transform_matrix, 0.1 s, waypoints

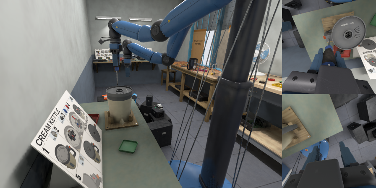R 455 -419 245, 0 0 -100, -14 -99 0, 57. L 531 -231 358, 0 0 -100, 23 97 0, 33. Base. Camera 480 739 507, -10 -93 -35, -99 11 1
right matrix: 0.991 -0.135 0.003 0.455 -0.135 -0.991 0.004 -0.419 0.002 -0.005 -1.000 0.245; gripper: 0.057
left matrix: -0.972 0.234 0.004 0.531 0.234 0.972 0.000 -0.231 -0.004 0.001 -1.000 0.358; gripper: 0.033
base: 0.000 0.000 0.000

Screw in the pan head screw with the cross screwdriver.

right matrix: 0.992 -0.126 0.002 0.455 -0.126 -0.992 0.000 -0.419 0.002 0.000 -1.000 0.245
left matrix: -1.000 0.005 0.004 0.531 0.005 1.000 -0.003 -0.230 -0.004 -0.003 -1.000 0.359; gripper: 0.000
